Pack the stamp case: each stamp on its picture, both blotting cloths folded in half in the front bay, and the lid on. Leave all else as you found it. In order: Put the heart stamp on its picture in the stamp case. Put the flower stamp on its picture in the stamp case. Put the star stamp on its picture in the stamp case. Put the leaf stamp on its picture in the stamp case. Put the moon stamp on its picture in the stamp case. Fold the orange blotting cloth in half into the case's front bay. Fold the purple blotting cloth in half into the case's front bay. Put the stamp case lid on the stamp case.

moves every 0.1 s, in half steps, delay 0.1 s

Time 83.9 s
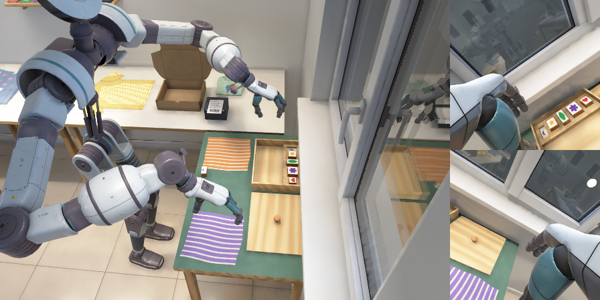C546 R478745415501600500597499476119t521487652i530630654m506630655e346702376 L534754550514599497403514518060t521482653i530402655m506402655e455717663

hold
R504488499
hold
L499500504
R500496500500500500500 L502498516
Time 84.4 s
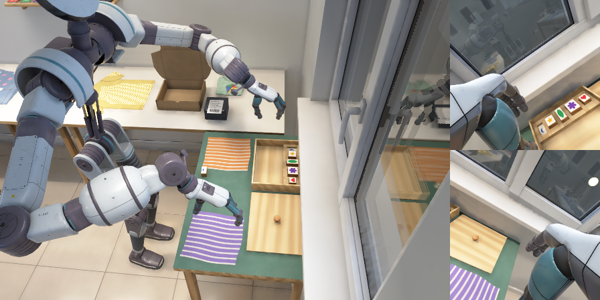C546 R478746415500600500597500476119t521487652i530630654m506630655e346702376 L534756551513599497403513518060t521482653i530402655m506402655e454719663

L504496534500502502500
L507496552501504504500
L507494570501504506500
L506494583501506506500
L508494589501506506500
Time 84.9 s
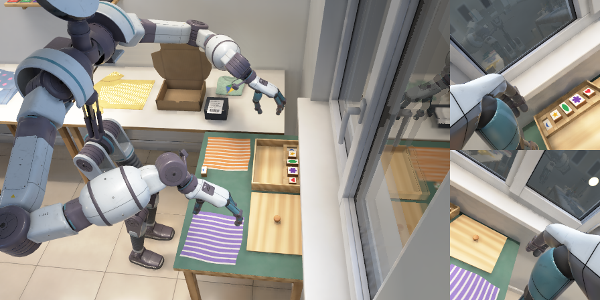C546 R478746415500600500597500476119t521487652i530630654m506630655e346702376 L535756562510599498403510521060t521482653i530402655m506402655e448713673

L508494591501506506500e461450559
L508494591502506508500
L511494594502508508500
L511496592502508508500
L511496584501506506500
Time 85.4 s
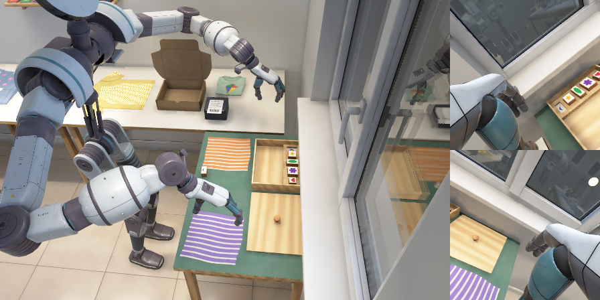C546 R478746415500600500597500476119t521487652i530630654m506630655e346702376 L537755586504600499404504527060t521482653i530402655m506402655e438702687

L510496572501504504500
L508498556501504504500
L505498538
L504496517
hold
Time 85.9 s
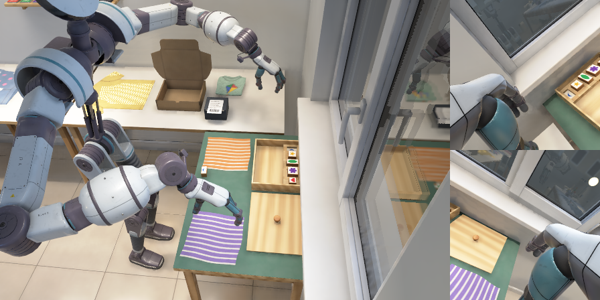C546 R478746415500600500597500476119t521487652i530630654m506630655e346702376 L538754601501600500405501530060t521482653i530402655m506402655e433697692

L500500500
hold
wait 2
R500500500
R501502504502500500500
R501506512506500500500
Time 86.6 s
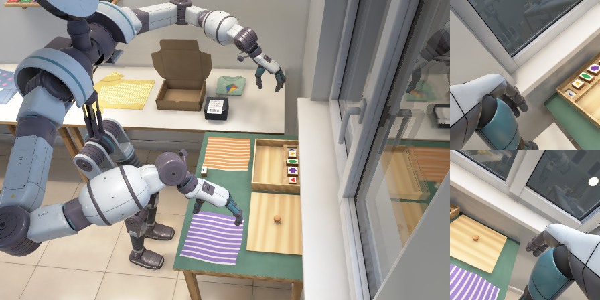C546 R478746415500600501597500476119t521487652i530630654m506630655e346702376 L538754601501600500405501530060t521482653i530402655m506402655e433697692

R501510522513500501500
R504514532517500502500e504506501
R504518540521502501500e507506502
R504518549525502502500e507510502
R504522557530502503500e507512504
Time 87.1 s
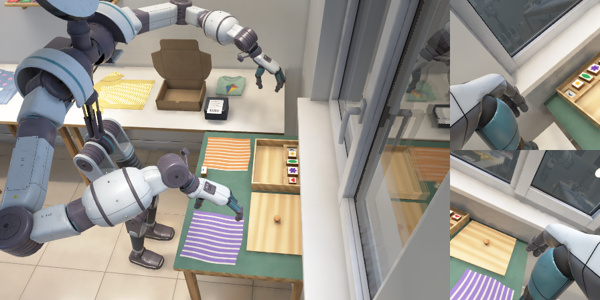C546 R478750425499599516597505476119t521487652i530630654m506630655e347704377 L538754601501600500405501530060t521482653i530402655m506402655e433697692

R506522565533502502500e509514504
R506518573538504503500e510516506
R503520580545506505500e510520506
R506512583549508506500e510520508
R505512587551510508500e513522509
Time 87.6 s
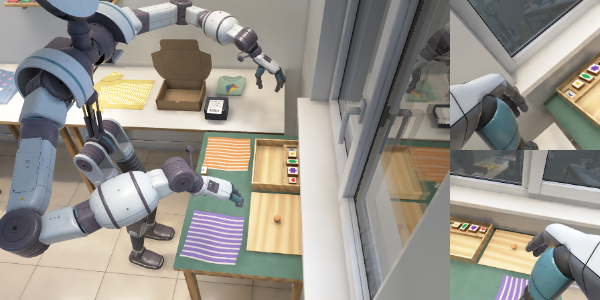C546 R480754445496587549595518476119t521487652i530630654m506630655e350709379 L538754601501600500405501530060t521482653i530402655m506402655e433697692

R506506589556512511500e513522509
R508502591559514512500e513524509
R510494590562516516500e513526511
R513488585564520519500e514528513
R518486580569522522500e514530513
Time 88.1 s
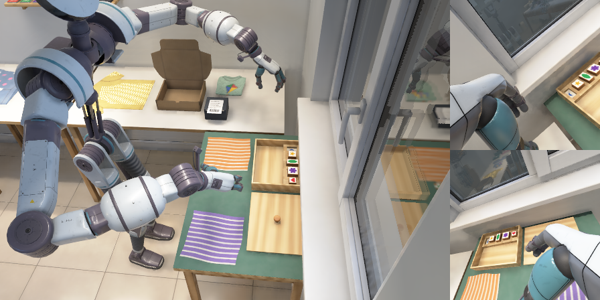C546 R482752470497551586588541479119t521487652i530630654m506630655e354715381 L539754601501600500405501530060t521482653i530402655m506402655e433697692

R520484573570524526500e516532515
R527482566571528528500e516532517
R532480556572530532500e515532517
R536488545573532537500e517534518 L500500500
R541496533574534541500e517534520
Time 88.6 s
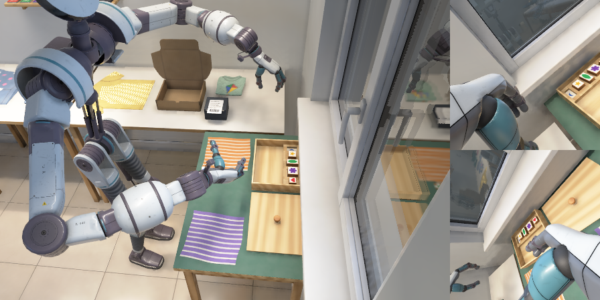C546 R490745486514492599569572496119t521487652i530630654m506630655e359723386 L538754601501600500405501530060t521482653i530402655m506402655e433697692

R547502521573536544500e517532520
R549506508571538546500e517526518
R550508487570540551500e513514509
R550496459568546551500e507490496
R544478429564550550500e501462479
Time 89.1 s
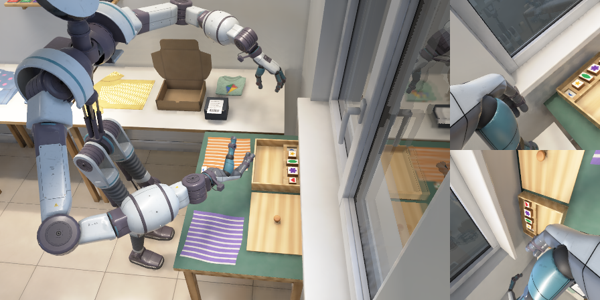C546 R505744484557452567539587529119t521486652i530630654m506630655e362728389 L539754601501600500405501530060t521482653i530402655m506402655e433697692

R535466407562554551500
R524468405562552549500
R517482426559546547500
R512506464557536548500e516464488
R513530501555528546500e529486501
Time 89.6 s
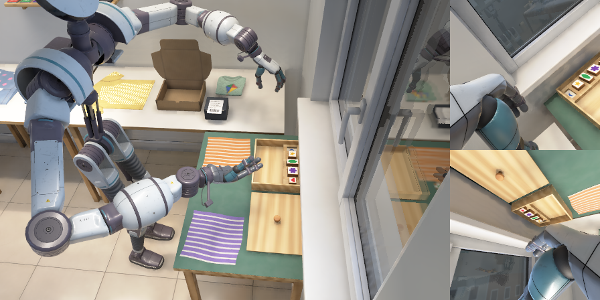C546 R512739462593465510522575562119t521486652i530630654m506630655e363715382 L538754601501600500405501530060t521482653i530402655m506402655e433697692

R510552531553520547500e541500508
R507560546551516547500e548504511
R499566554547514550500
R490564560544514551500
R480564563540514552500
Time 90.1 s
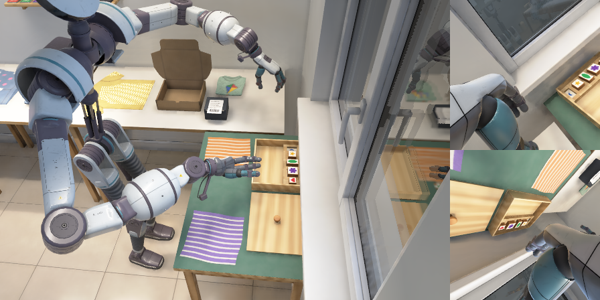C546 R513756472599507488507548588119t521486652i530630654m506630654e374716385 L539754601501600500405501530060t521482653i530402655m506402655e433697692

R473568566538512552500
R467564566534510553500
R459560568529510552500
R455552567528510553500
R448548566525508551500
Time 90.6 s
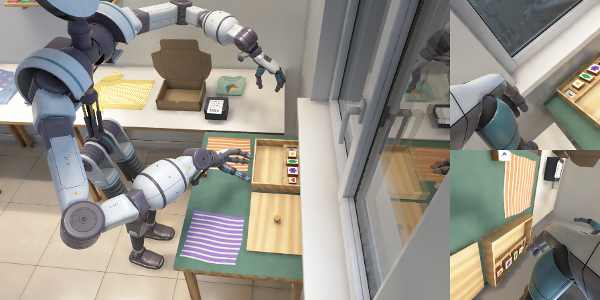C546 R503775490583554487501522598119t521486652i530630654m506630654e385716389 L539754601501600500405501530060t521482653i530402655m506402655e433697692

R446542563521506550500e543488514
R441538560518506549500e543486514
R440530556516506548500e541486515
R437526553513504546500e538488513
R440520548511504545500e536488514
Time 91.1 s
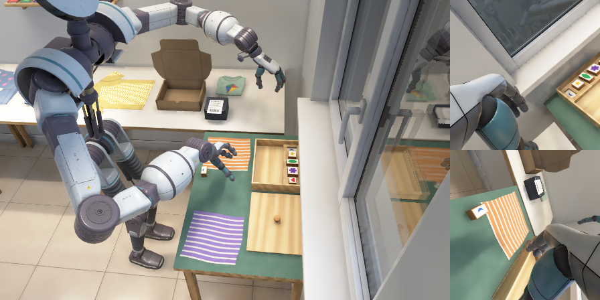C546 R486785505553584494501507600119t521486652i530630654m506630654e395714393 L538754601501600500405501530060t521482653i530402655m506402655e433697692

R441514544508504541500e534488514
R444510539507502537500e530488513
R445508534507502535500e528490512
R450506529504502534500e525492510
R455502526503502530500e523492511
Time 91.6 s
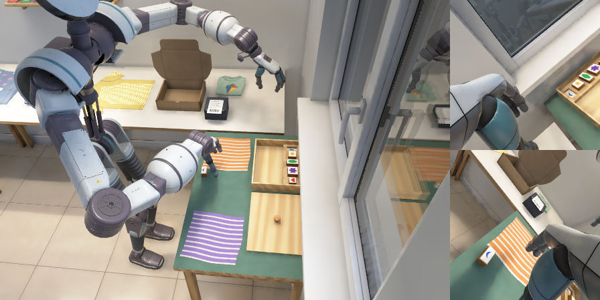C546 R470788515523597498502501600119t521486652i530630654m506630654e402712396 L538754601501600500405501530060t521482653i530402655m506402655e433697692

R460498522502502526500e521492509
R466498519501500522500e518492508
R468500514501500520500e514494507
R476498512502500516500e512494505
R480498509501500512500
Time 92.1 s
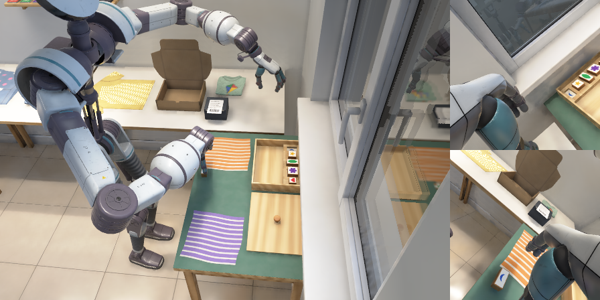C546 R461788520504600500503500600119t521486652i530630654m506630654e407710398 L539754601501600500405501530060t521482653i530402655m506402655e433697692

R485500506500500508500
R493498504
R499498502500500502500
R500500500500500502500
R500500500
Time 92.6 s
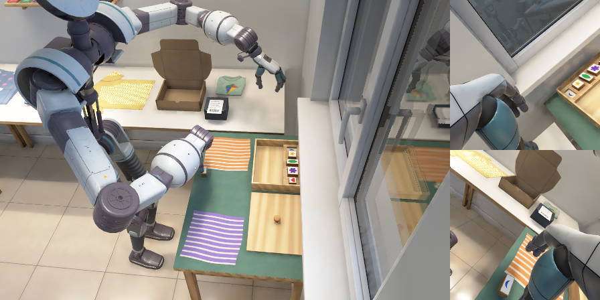C546 R458788521500600500503500600119t521486652i530630654m506630654e407710398 L538754601501600500405501530060t521482653i530402655m506402655e433697692

hold
Rt500501500i500499500m500499500
R498506500t500504501i500496501m500495500
R497516503t500508501i500493501m500492500
R495528505t500510501i500491501m500490500
R496536507t500511500i500490500m500489500
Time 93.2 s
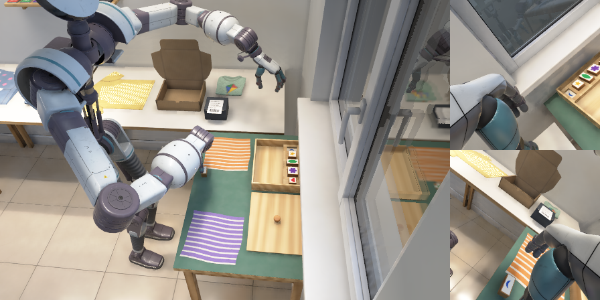C546 R458790521500600500503500600111t522493653i530623655m506624654e407711399 L538754601501600500405501530060t521482653i530402655m506402655e433697692

R496542509t500510500i500490500m500489500
R498548507t500510500i500490500m500489500e500520510
R497550505t500510500i500490500m500489500e500518510
R499548502t500511500i500489500m500489500e498520509
R500544500t500502500i500501500m500499500e496520507
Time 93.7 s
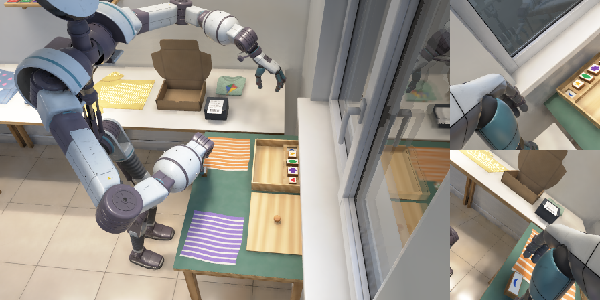C546 R457802523500600500503500600077t522509653i530606655m506606654e408717402 L538754601501600500405501530060t521482653i530402655m506402655e433697692

R500540498t500512500i500494500m500496500e495518505
R500532498t500501500i500498500e497514505
R498524500t500503500m500495500e497512505
R500512500t500501500i500499500m500499500e499506502
Rt500514499i500492499m500496499
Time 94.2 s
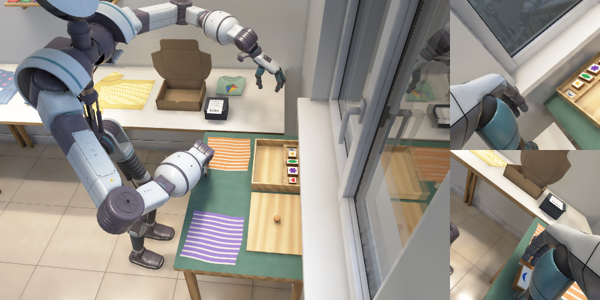C546 R457810523500600500503500600065t522516653i530601655m506600655e407720403 L538754601501600500405501530060t521482653i530402655m506402655e433697692

Rt500499500i500499500m500499500
Rt500497500i501500500
Ri500502500
hold
R500502500t500499500
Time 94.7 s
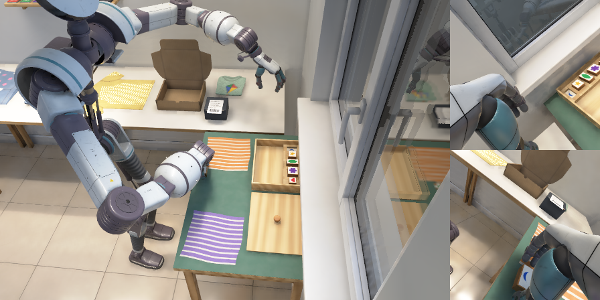C546 R457810523500600500503500600061t522517653i530599655m506599654e407720403 L538754601501600500405501530060t521482653i530402655m506402655e433697692

hold
R502502500
hold
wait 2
Rt500503500i500497500m500497500
Rt500505500i500495500m500495500
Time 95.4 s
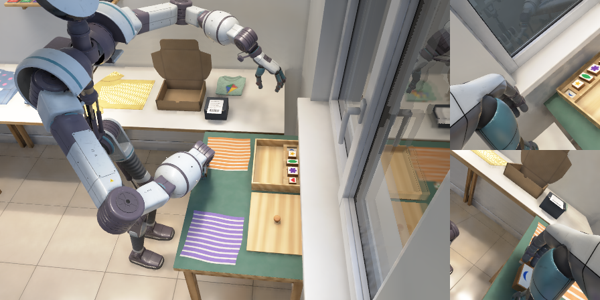C546 R457810523500600500503500600061t522517653i530598655m506598654e407720404 L538754601501600500405501530060t521482653i530402655m506402655e433697692

Rt500505500i500495500m500495500
Rt500504500i500495500m500495500
Rt500504500i500495500m500495500
Rt500504500i500495500m500495500
Rt500504500i500495500m500495500
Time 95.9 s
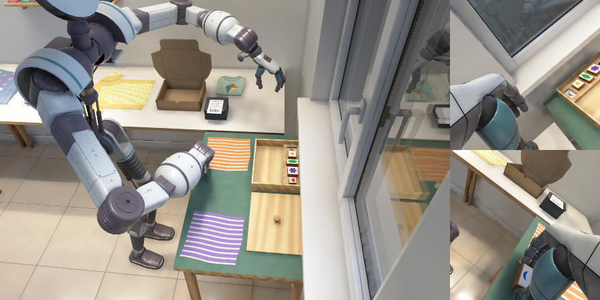C546 R457810523500600500503500600046t522524653i530590655m506590654e407720404 L538754601501600500405501530060t521482653i530402655m506402655e433697692

Rt500504500i500495500m500495500
Rt500501500i500499500m500499500
Rt500506499i500498499
R500502500t500510498i500495499m500498499
Rt500511498i500494499
Rt500511498i500492499m500495499
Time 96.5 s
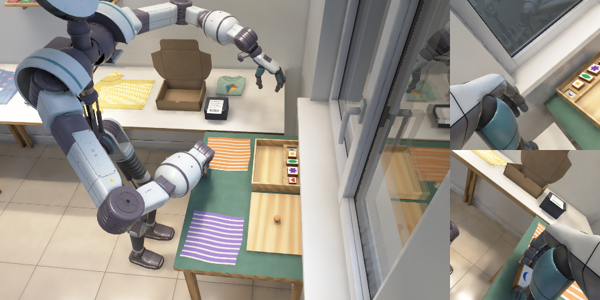C546 R457811523500600500503500600042t522526653i530588654m506588655e407721404 L538754601501600500405501530060t521482653i530402655m506402655e433697692

hold
hold
R500486500
R502470501
R505450503
R507442504500504500500
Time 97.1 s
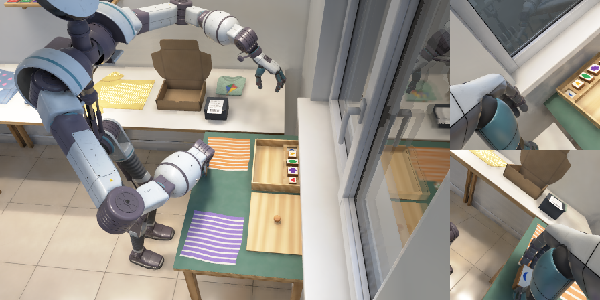C546 R457807523500600500503500600042t521526653i530587655m506588655e407718403 L539754601501600500405501530060t521482653i530402655m506402655e433697692

R514448505502514500500
R520462507504524499500e496488491
R530472513506530499500e497498497
R541474517505532497500e500506502
R548482521505532497500e502514510
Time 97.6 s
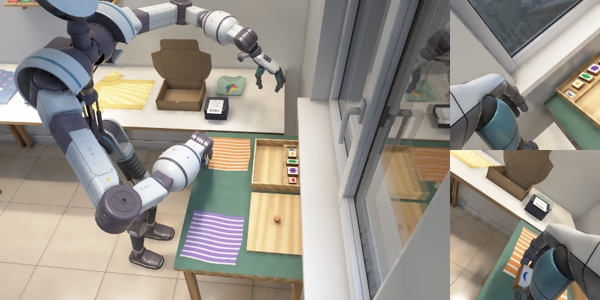C546 R463796525501600502520497598042t521526653i530587655m506588655e407716401 L538754601501600500405501530060t521482653i530402655m506402655e433697692

R555484523505532497500
R564482525507532496500
R566484525505532497500
R572488525505534495500
R577490528505534495500t502511498
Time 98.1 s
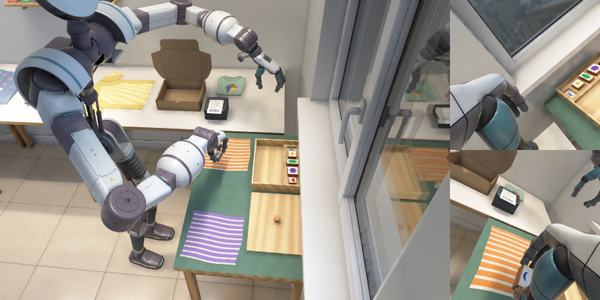C546 R478791531504600506547493588042t521526653i530587655m506588655e410722407 L538754601501600500405501530060t521482653i530402655m506402655e433697692

R577494528505532495500
R577492528505532495500
R575494527505534495500
R573494527505534495500
R568496526505534495500e518540549
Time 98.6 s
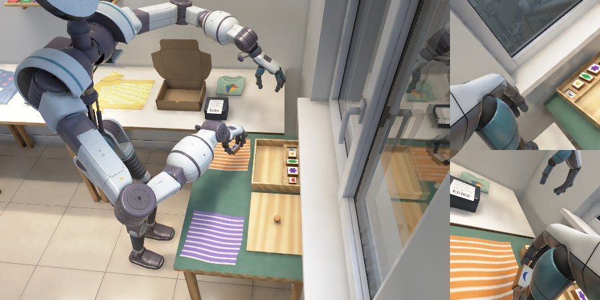C546 R498789538509599509570488570041t522526653i530587655m506588655e415732419 L539754601501600500405501530060t521482653i530402655m506402655e433697692

R565496523504532493500
R564500523502532493500
R564500523500532492500
R562502526500534490500
R563504528500534490500
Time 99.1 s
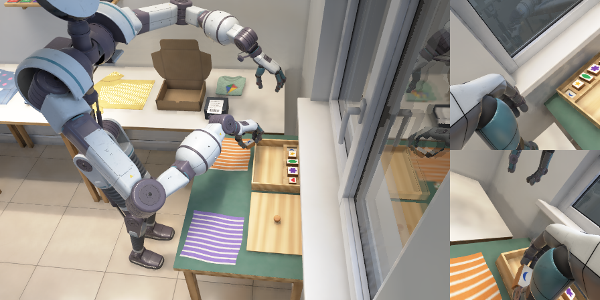C546 R515788544515598509586482547041t522526653i530587655m506588655e419742433 L539754601501600500405501530060t521482653i530402655m506402655e433697692

R563504530500534490500
R563502530500532490500e519530576
R561504528500532490500e519524578
R564506525500532490500e520522580
R563508521500534492500e518520582
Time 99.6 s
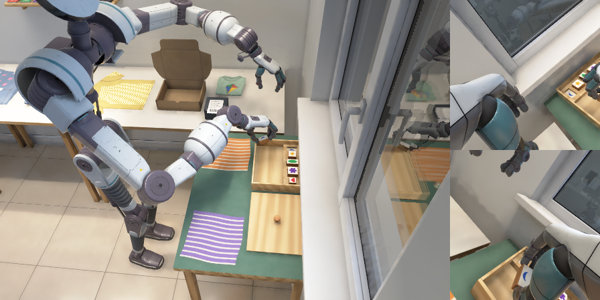C546 R531789551524597504595476521041t522526653i530587655m506588655e424749452 L539754601501600500405501530060t521482653i530402655m506402655e433697692

R560510518500534492500e518516580
R559510514500534490500t500511498e517512578
R558512510500532490500
R563520503498524492500
R565528498499516494500
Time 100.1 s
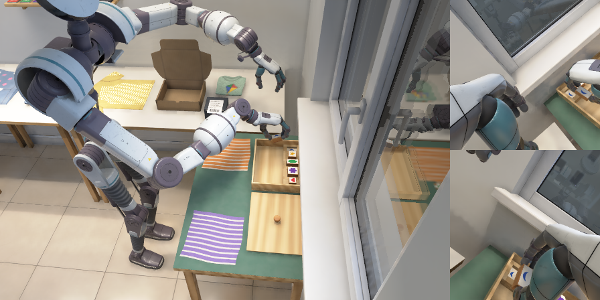C546 R547791554530595498595470493041t522526653i530587655m506588655e429751471 L538754601501600500405501530060t521482653i530402655m506402655e433697692

R561540495499510496500
R550550496e515490537
R538544495e513490528
R528532495
R516516498
